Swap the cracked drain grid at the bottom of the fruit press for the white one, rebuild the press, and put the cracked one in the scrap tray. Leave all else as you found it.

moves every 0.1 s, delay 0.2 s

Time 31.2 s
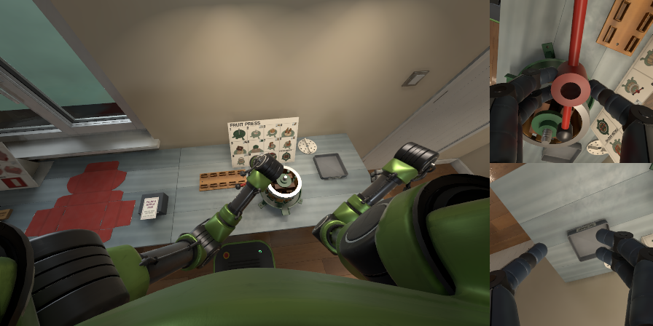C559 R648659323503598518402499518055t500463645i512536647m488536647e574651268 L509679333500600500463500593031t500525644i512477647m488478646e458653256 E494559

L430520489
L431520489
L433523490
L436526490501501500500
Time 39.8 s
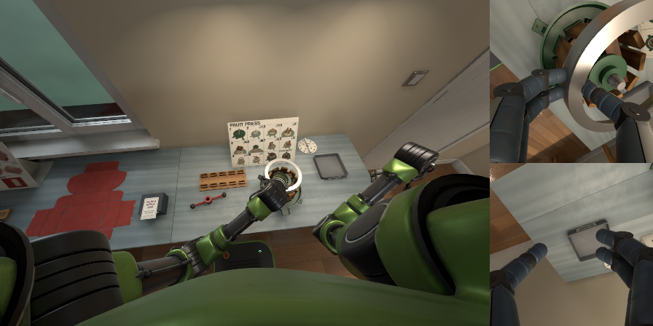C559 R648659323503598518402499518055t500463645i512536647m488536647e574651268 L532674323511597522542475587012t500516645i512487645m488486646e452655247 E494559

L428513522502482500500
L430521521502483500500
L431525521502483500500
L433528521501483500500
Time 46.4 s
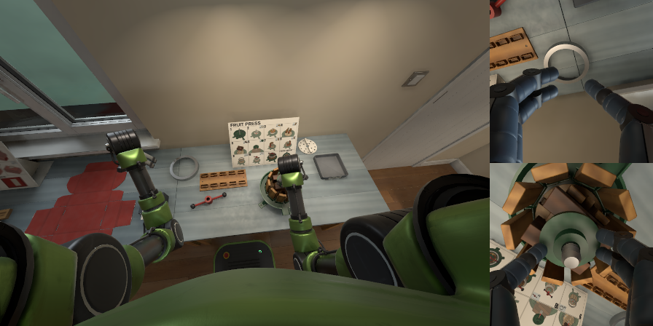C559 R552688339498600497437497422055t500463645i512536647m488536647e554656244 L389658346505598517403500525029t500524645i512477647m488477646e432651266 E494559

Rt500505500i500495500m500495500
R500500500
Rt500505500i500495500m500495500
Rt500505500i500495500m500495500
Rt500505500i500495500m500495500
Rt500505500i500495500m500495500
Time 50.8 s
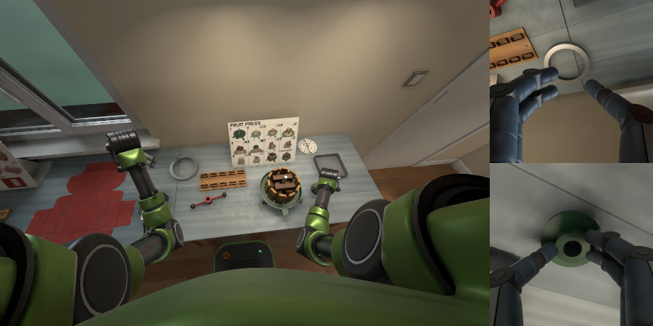C559 R611730344497600498419496441030t500476644i512523646m488523647e559655260 L389658346505598517403500525029t500524645i512477647m488477646e432651265 E494559

hold
Rt500512496i500489497m500489497 L512501497499503500500t500496500i500505500m500505500
Rt500501500i500500501m500500501 L527502494499507500500
Rt500499500i500502500m500502500 L545503491498513500500t500499500i500501500m500500501
R500499499t500498500i500503500m500503500 L559503489498516500500t500494498i500505498m500505499
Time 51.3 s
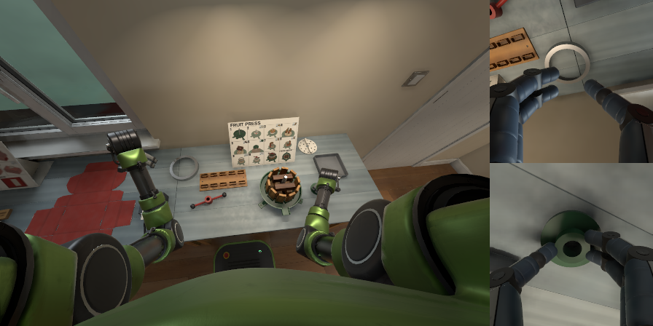C559 R611730344497600498419496441031t500475645i512523647m488523647e559655260 L392659345505599516404500528024t500521645i512480647m488480646e433652265 E494559

R500498498t500497499i500504499m500504499 L568504487498519500500t500498500i500501500m500501500
R500495498t500492500i500509500m500509500 L571504486498519500500t500494498i500505498m500505498
R499484499t500488501i500510500m500510500 L570504487498520499500t500491497i500508498m500508497
R500472499t500492501 L569504487497520499500t500501501i500499501m500499501
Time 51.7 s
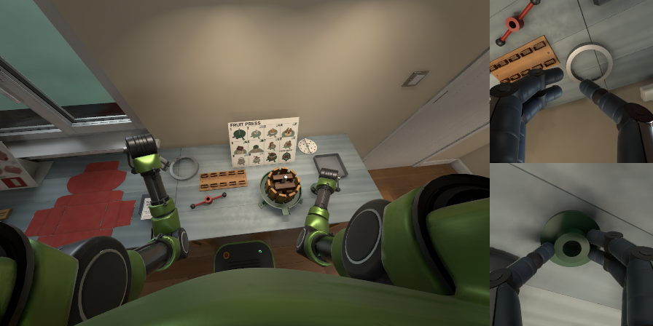C559 R611730344497600498419496441040t500471644i512528647m488528647e559655260 L411660342507599513411500545017t500518644i512483646m488483646e439654257 E494559

R504457495501503500500 L569505487497520499500t500504502m500497501
R512446488501507500500 L570505487497520500500m500495502
R521442477501512501500 L570503487498520500500
R529443467502517501500 L571503487498520500500i500499500
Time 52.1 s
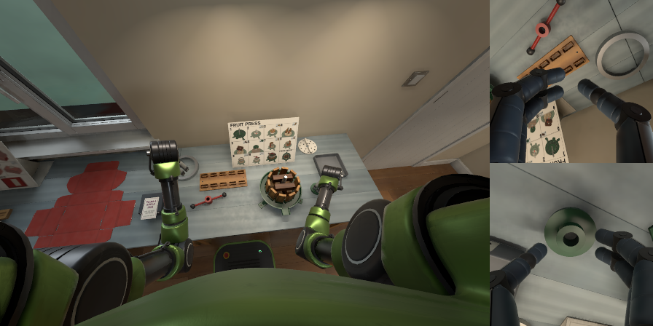C559 R612719343497600499418497443055t500463645i512535647m488535647e558655258 L433662338509599508422502563018t500518645i512483647m488483646e443655251 E494559

R535448459502521501500 L571503487498520500500
R539452455503524501500 L571504488497520500500
R542456452503525501500 L571505488497520500500
R544459450503526500500 L571504490497520500500
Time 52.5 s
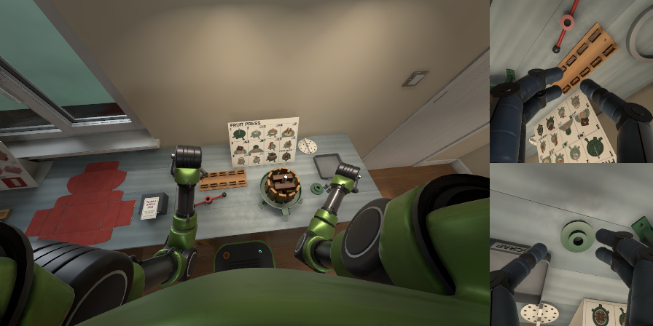C559 R622702332496600502408497461055t500463645i512535647m488535647e557656255 L455663335509599504437503578019t500519645i512482647m488482647e445655249 E494559

R544460450503526500500 L571504490498520500500
R544460450503526499500 L571503490498520500500
R544460450503526499500 L572503489498520501500
R544460450503526499500 L573503488498520501500
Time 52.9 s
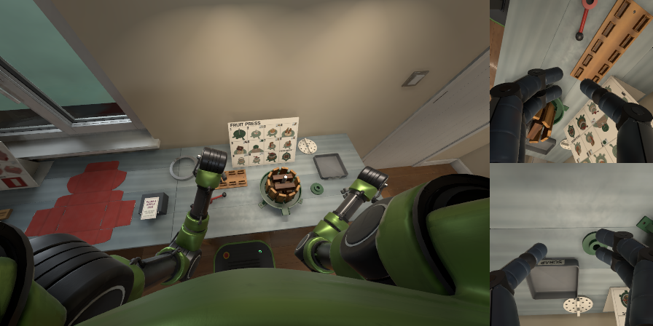C559 R636690317497600508401498487055t500463645i512535647m488535647e558656254 L477664331508600499455504589019t500519645i512482647m488482647e449655251 E494559

R544460450503527499500 L572503488498520501500
R543461450503527499500 L571504487498520501500
R543462450503527498500 L570504486498520501500
R543463450502526498500 L571505486499519501500
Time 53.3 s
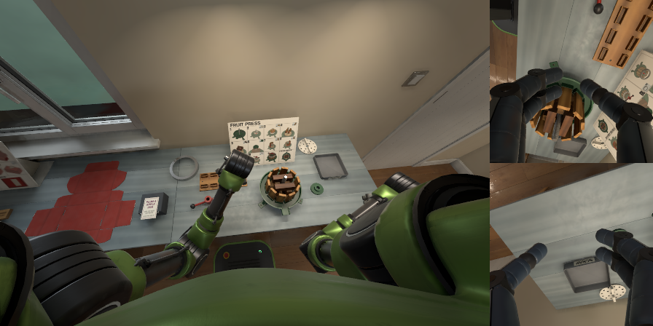C559 R650678302500599512401498516055t500463645i512535647m488535647e564655256 L499665328506600496475506597019t500519645i512482647m488482647e455654255 E494559

R544462450502526498500 L570507487499519501500
R542461451502525498500 L570510488499519501500
R536466457502522498500 L570515488499519501500
R529472465501518498500 L568521488499519501500
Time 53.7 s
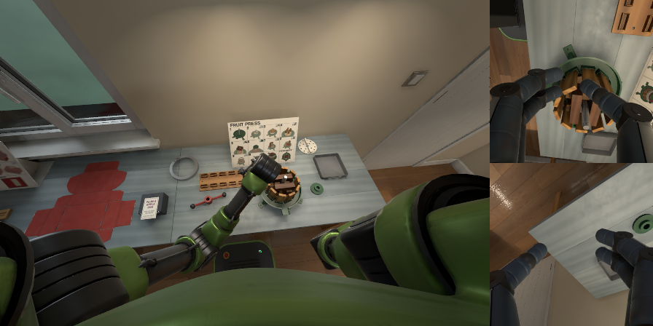C559 R663666287506599514409499542055t500463645i512535647m488535647e574653258 L521668324502600493496507600019t500519645i512482647m488482647e464651259 E494559

R518482477501512499500 L563530489499517501500
R509490487 L554540491499515501500
L538548494500511500500
L522552496
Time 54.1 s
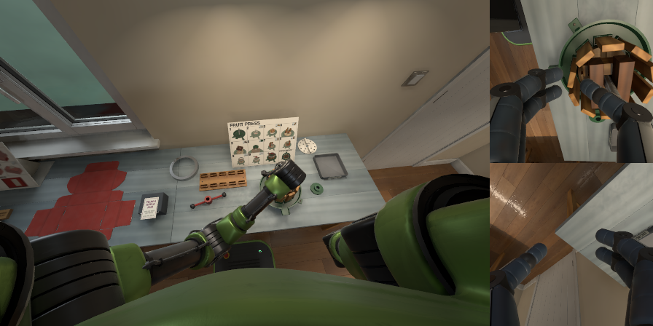C559 R670659278509598515417499556055t500463645i512535647m488535647e581651258 L541676321498600492515509599019t500519645i512482647m488482647e473648261 E494559

L509548498500503499500
L502540499
L499526499
hold
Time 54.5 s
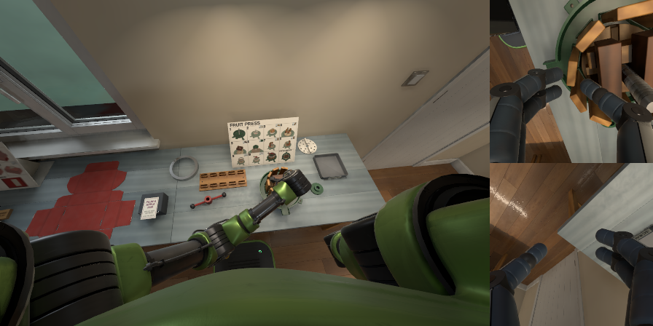C559 R671659278509599514418499557055t500463645i512535647m488535647e581651258 L547691320498600491520509597019t500519645i512482647m488482647e474648260 E494559

hold
hold
hold
hold
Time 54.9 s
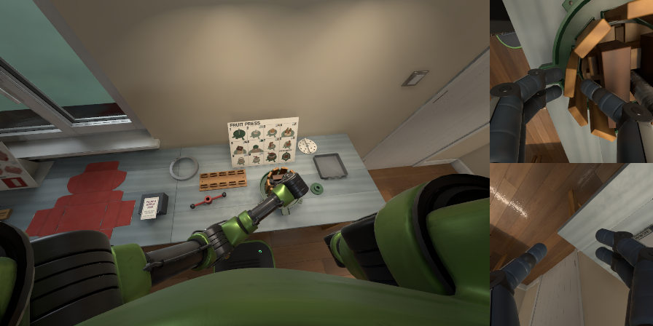C559 R671659278509599514418500557055t500463645i512535647m488535647e581651258 L547695320498600491520509598019t500519645i512482647m488482647e473648260 E494559

hold
hold
R498499498 L498499499
L497499499
R498498498
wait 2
R499499499
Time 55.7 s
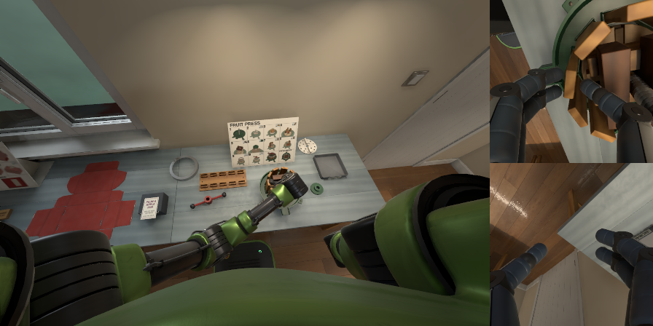C559 R671659278509599514418499557055t500463645i512535647m488535647e581651258 L547695320498600491520509598019t500519645i512482647m488482647e473648260 E494559

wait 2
Lt500495500i500505500m500505500
L498499499
Li500505500m500505500
Lt500495500i500506500m500505500
Lt500495500i500506500m500505500
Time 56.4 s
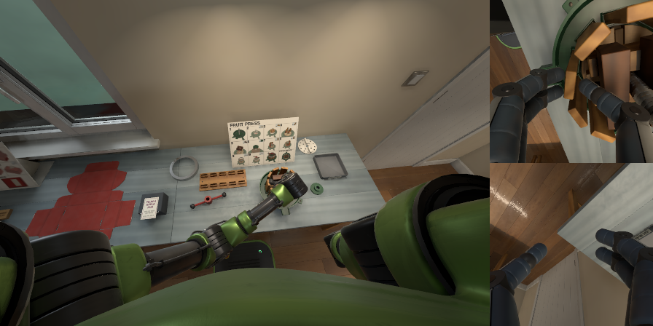C559 R670659278509599514418500557055t500463645i512535647m488535647e581651258 L547695320498600491520509598012t500515645i512486647m488486647e473648259 E494559

L499499498t500499500i500501500m500501500
L499498498t500492496i500506497m500506497
L499495498t500484492i500512494m500512494
L499485498t500479489i500517492m500517492
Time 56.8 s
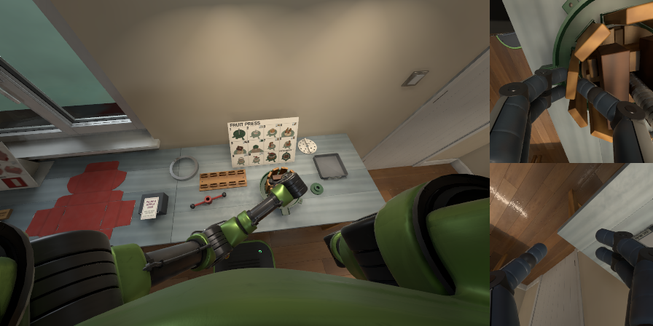C559 R670659278509599514418500557055t500463645i512535647m488535647e581651258 L546694320498600491520509598009t500514646i512488647m488488647e473649259 E494559

L499473499t500481490
L500460499t500481490
L500449499
L500439499
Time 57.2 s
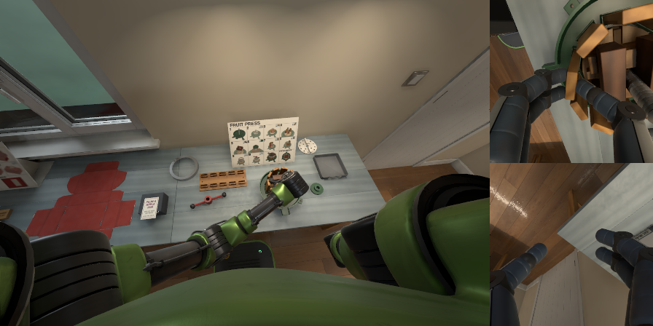C559 R670659278509599514418500557055t500463645i512535647m488535647e581651258 L546688320498600491520509598006t500511644i512488647m488488646e473648260 E494559

L499433498
L497432499
L492437502500499501500
L479454512500496501500
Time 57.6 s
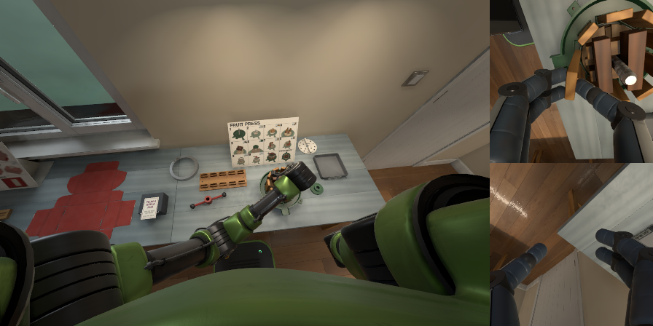C559 R670659278509599514418500557055t500463645i512535647m488535647e581651258 L547669320499600492520508598006t500511644i512488647m488488646e478646263 E494559

L464474522500494501500
L452496530500492500500
L444512534500491500500
L442521536500490500500
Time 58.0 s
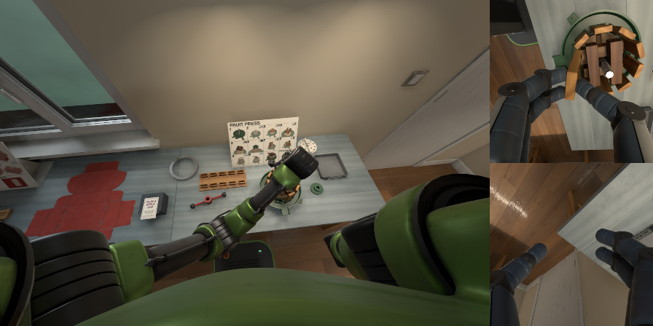C559 R670659278509599514418499557055t500463645i512535647m488535647e581651258 L538658325498600492515508598006t500511644i512488647m488488646e477645267 E494559

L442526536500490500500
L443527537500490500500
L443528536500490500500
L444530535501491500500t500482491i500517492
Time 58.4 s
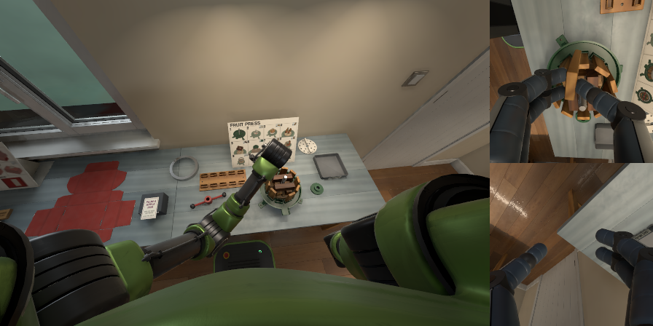C559 R671659278509599514418500557055t500463645i512535647m488535647e582651258 L521665337500600491505509599006t500511644i512488647m488488646e469648267 E494559

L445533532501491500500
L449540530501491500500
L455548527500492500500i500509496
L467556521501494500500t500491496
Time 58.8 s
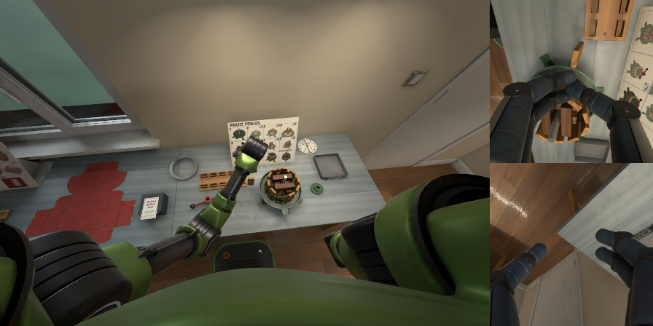C559 R671659278509599514418499557055t500463645i512535647m488535647e582651258 L504675348501600491495509599000t500502640i512497643m488497643e461650268 E494559

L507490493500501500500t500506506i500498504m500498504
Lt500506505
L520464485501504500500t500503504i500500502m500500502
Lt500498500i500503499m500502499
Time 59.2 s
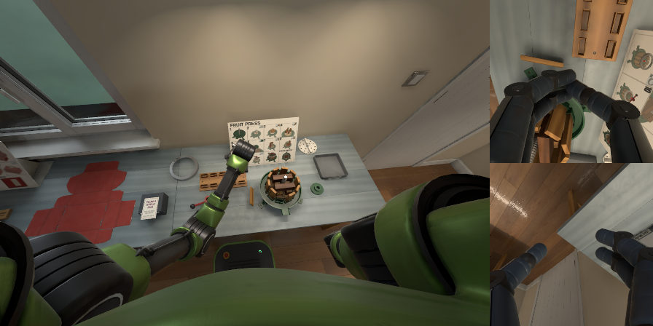C559 R671659278509599514418500557055t500463645i512535647m488535647e582651258 L501680350501600491492509599000t500505644i512495646m488495646e460650267 E494559

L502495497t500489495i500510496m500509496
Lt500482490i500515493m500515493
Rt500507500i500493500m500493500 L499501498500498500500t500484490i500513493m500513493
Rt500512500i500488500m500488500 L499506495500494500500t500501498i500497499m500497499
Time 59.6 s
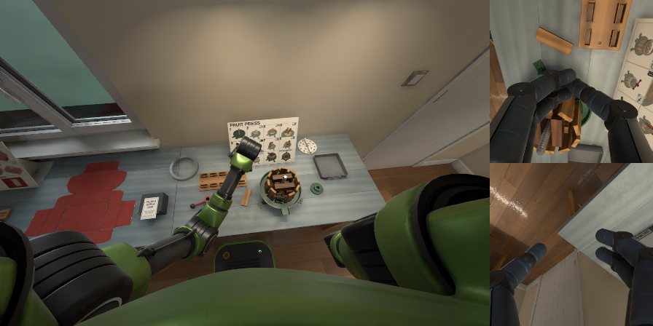C559 R671659278509599514418499557055t500463645i512535647m488535647e581651258 L503677349501600491494509599000t500503644i512498646m488497645e460650268 E494559

Rt500512500i500488500m500488500 L499512490501489500500t500524503i500475502m500478502
Rt500512500i500488500m500488500 L499518487502483500500t500530503i500468502m500471502
Rt500505499i500496499m500496499 L498523485502479500500t500527503m500475502
Rt500502500i500498500m500498500 L498525484502476500500t500519500i500482499m500480500
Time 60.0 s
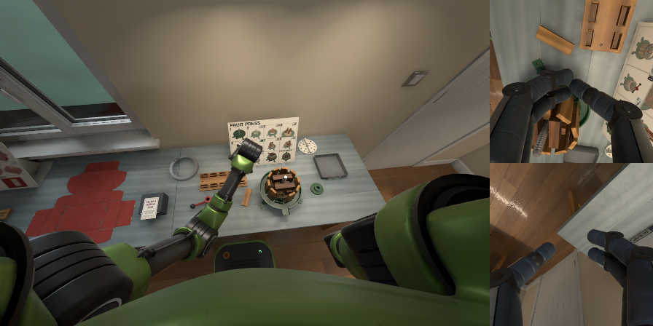C559 R671659278509599514418500557031t500475646i512523647m488524647e582651258 L503680347501600492485508598020t500519645i512481647m488483647e460650265 E494559

Rt500504499i500497499m500497499 L498526484502475501500i500491499
Rt500513496i500490497m500490497 L498526484502474501500
Rt500501500i500499500m500499500 L498526484502475501500
Rt500508498i500494499m500494499 L499527484502475501500
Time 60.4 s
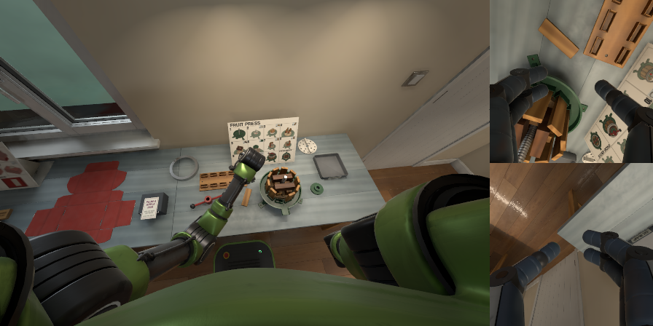C559 R671659278509599514418500557020t500482644i512519646m488519646e582651258 L503688343503600494459506591056t500537645i512464647m488464647e459652261 E494559

Rt500495502i500502502m500502502 L499528483501475501500
Rt500502500i500498500m500498500 L499528483501475501500
Rt500495502i500502501m500502501 L499527483501474501500
L498527483501474502500
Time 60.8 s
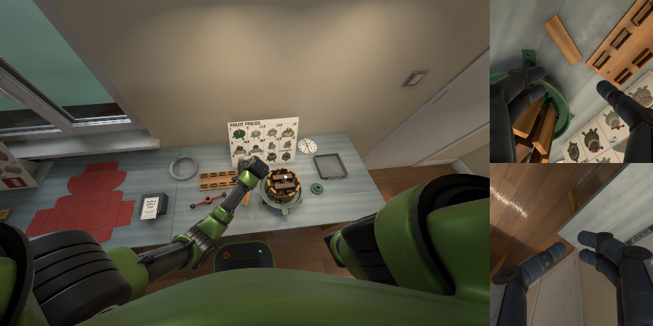C559 R671659278509599514418500557016t500484644i512516646m488516646e582651258 L502697338503600497436505577058t500538645i512463647m488463647e458652259 E494559

Rt500497501 L499527482501475502500
L499529482501475502500
L499532482501475502500
L499538482501475502500
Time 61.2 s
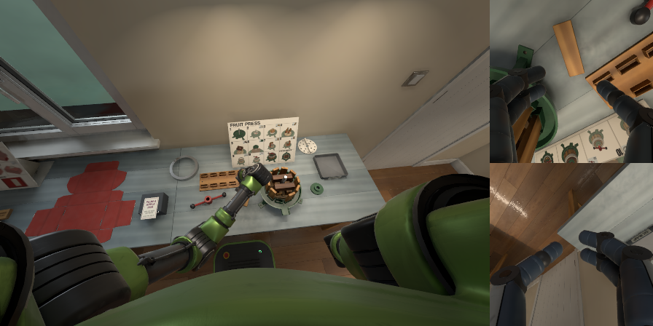C559 R671659278509599514418500557019t500481645i512517646m488517646e582651258 L502705333502600499418502557058t500538645i512463647m488463647e459652258 E494559

Ri500501500 L499541484501478501500
L499541489501484501500
L499535493
L499523496500496500500
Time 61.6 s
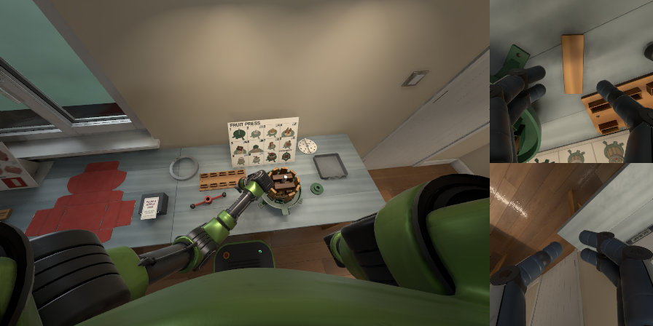C559 R671659278509599514418500557020t500481645i512518646m488517646e582651258 L502718328500600500406500535058t500538645i512463647m488463647e460652258 E494559

hold
hold
hold
L499500499
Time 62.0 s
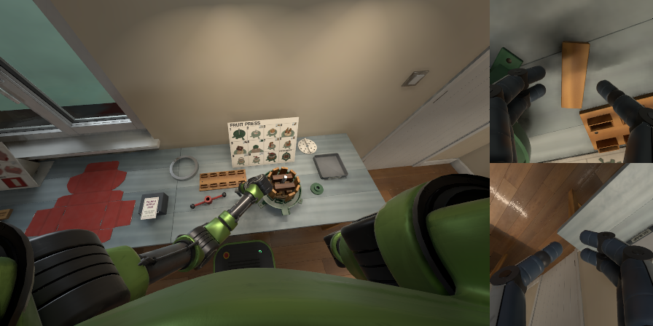C559 R671659278509599514418500557020t500481645i512518646m488517646e582651258 L502724327500600500405500532058t500538645i512463647m488463647e461652259 E494559

hold
L499500499t500495500i500505500m500505500
L499502500500499500500
L498505500500498500500t500495500i500505500m500505500
L498506500t500496499i500503499m500504499
L497507499500497500500t500499500i500502500m500502500
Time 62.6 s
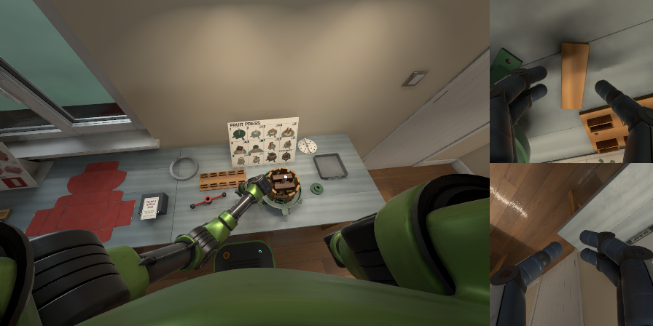C559 R671659278509599514418500557020t500481645i512518646m488517646e582651258 L502724327500600500405500531050t500534645i512467647m488467647e461652259 E494559

L497507499t500494499i500504499m500504499
L498507499500498500500t500500501i500500501m500500501
L499507500
L499507500
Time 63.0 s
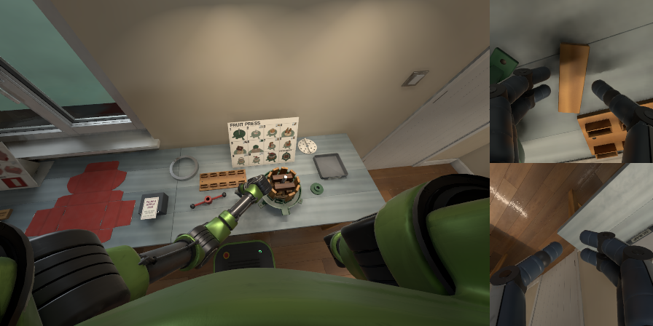C559 R671659278509599514418500557020t500481645i512518646m488517646e582651258 L501727327500600500404500529043t500530645i512470646m488470646e462652260 E494559

L499506500t500501500
L499506499
L499506499
L500506499
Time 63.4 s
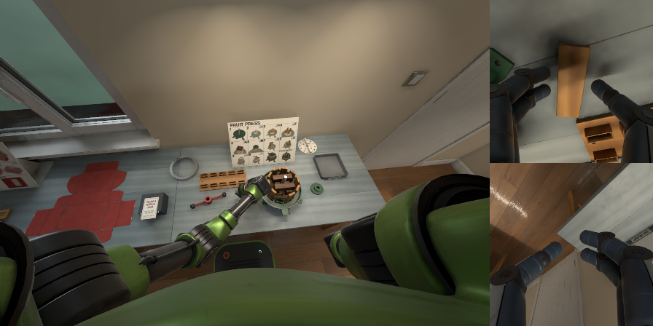C559 R671659278509599514418500557020t500481645i512518646m488517646e582651258 L501729328500600500404500528046t500532646i512469647m488469647e462651261 E494559

L500506499
L500506499
L499507499
L500507499
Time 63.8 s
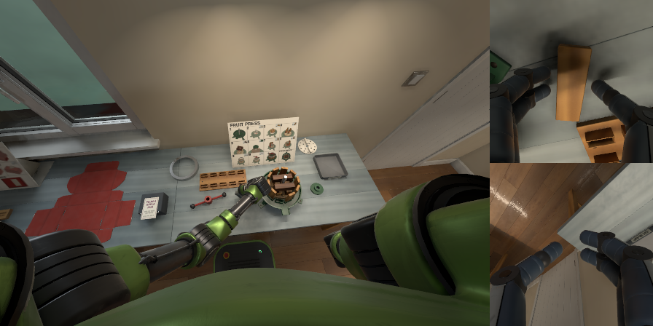C559 R671659278509599514418500557020t500481645i512518646m488517646e582651258 L501731328500600500404500528046t500532646i512468647m488469647e463651261 E494559

L500507499
hold
L499499499
hold
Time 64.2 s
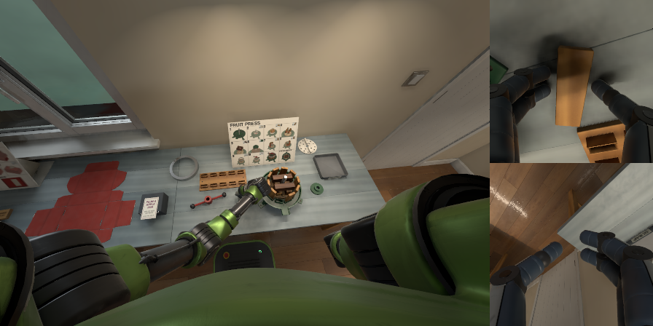C559 R671659278509599514418500557020t500481645i512518646m488517646e582651258 L502733328500600500404500528046t500532646i512469647m488469647e463651262 E494559

Lm500499500
hold
Lm500500499
hold
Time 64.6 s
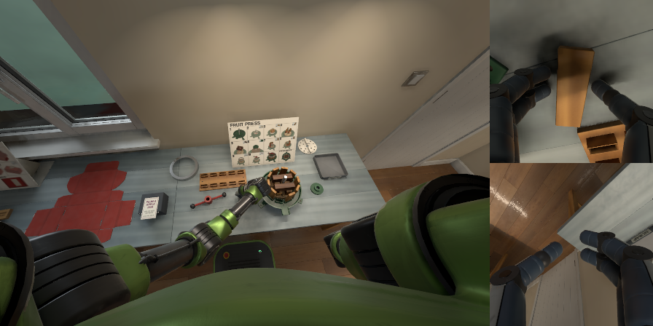C559 R671659278509599514418500557020t500481645i512518646m488517646e582651258 L501733328500600500404500528046t500532646i512469647m488469647e463651262 E494559

Lt500498500i500502500m500502500
L499500499t500495500i500506499m500504500
L499501499m500504500
Lt500495500i500506500m500505500
Lt500495500i500505500m500505500
Lt500495500i500504500
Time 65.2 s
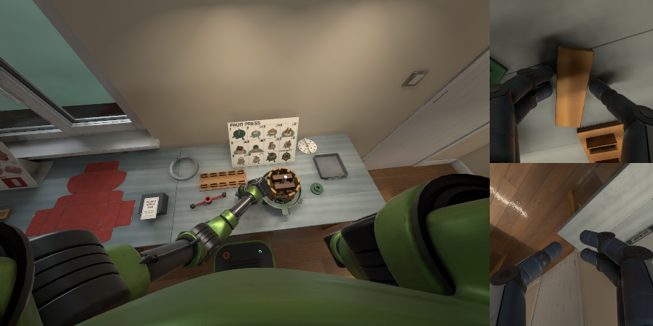C559 R671659278509599514418500557020t500481645i512518646m488517646e582651258 L501733328500600500404500528038t500528646i512473646m488472646e463651262 E494559

Lt500499500i500502500m500505500
Lt500498500m500501500
Lt500491497i500506498m500505498
Lt500484495i500511497m500510497
Lt500481493i500514496m500513496
